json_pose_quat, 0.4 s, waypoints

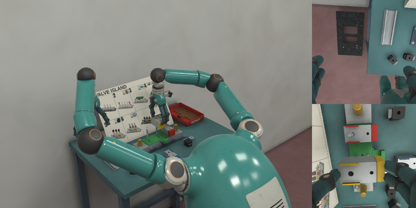R 508 -38 154, 0 0 -100, -100 1 0, 70, tips 0 -47 146, 12 40 147, -12 40 146. L 470 346 261, 0 0 -100, 0 -100 0, 126, tips 0 75 145, 12 -74 147, -12 -74 147. Base. Camera -750 920 1007, 72 -54 -44, -61 -79 -3
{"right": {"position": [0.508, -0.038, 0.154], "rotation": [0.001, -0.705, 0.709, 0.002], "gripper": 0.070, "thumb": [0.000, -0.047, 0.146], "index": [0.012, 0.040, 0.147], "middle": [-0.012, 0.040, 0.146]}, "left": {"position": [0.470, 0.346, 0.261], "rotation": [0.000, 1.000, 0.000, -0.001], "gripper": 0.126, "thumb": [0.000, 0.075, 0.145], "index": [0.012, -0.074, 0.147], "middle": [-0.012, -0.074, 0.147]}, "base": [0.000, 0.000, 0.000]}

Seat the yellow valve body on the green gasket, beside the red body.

{"right": {"position": [0.508, -0.039, 0.147], "rotation": [0.003, -0.707, 0.707, 0.000], "gripper": 0.056, "thumb": [0.000, -0.018, 0.141], "index": [0.012, 0.016, 0.143], "middle": [-0.012, 0.016, 0.142]}, "left": {"rotation": [0.000, 1.000, 0.000, 0.000]}, "base": [-0.001, 0.000, 0.000]}
